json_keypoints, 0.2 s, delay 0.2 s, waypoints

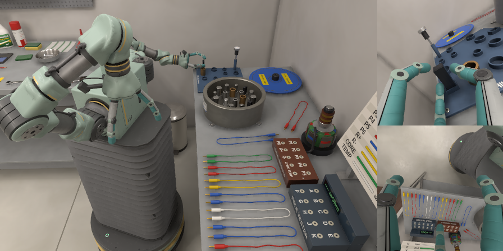R 290 -318 1233, 0 0 -100, 0 100 0, 142, tips 0 -82 147, 71 41 147, -71 41 147. L 185 693 907, 97 24 -10, 24 -97 0, 44, tips 0 30 147, 26 -15 147, -27 -16 147. Base. Camera 667 -841 1707, -28 73 -63, 94 34 -2
{"right": {"points": [289.9, -318.5, 1353.0, 289.4, -399.5, 1233.0, 289.7, -237.4, 1233.1], "thumb": [0.0, -81.8, 146.7], "index": [70.7, 40.8, 146.7], "middle": [-70.8, 40.7, 146.7]}, "left": {"points": [69.4, 664.3, 918.9, 193.1, 661.6, 907.4, 177.7, 724.1, 907.4], "thumb": [0.0, 29.7, 146.8], "index": [25.7, -14.6, 147.1], "middle": [-26.7, -16.0, 146.9]}, "base": [0.0, 0.0, 0.000]}

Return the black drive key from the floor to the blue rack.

{"right": {"points": [290.2, -318.2, 1353.1, 289.7, -399.2, 1233.0, 290.1, -237.1, 1233.2], "index": [70.7, 40.7, 146.8]}, "left": {"points": [68.8, 664.2, 919.9, 193.1, 660.5, 910.1, 176.4, 726.6, 910.0], "thumb": [0.0, 30.2, 146.8], "index": [26.4, -15.2, 147.0], "middle": [-31.8, -15.0, 147.1]}, "base": [0.0, -1.0, 0.000]}
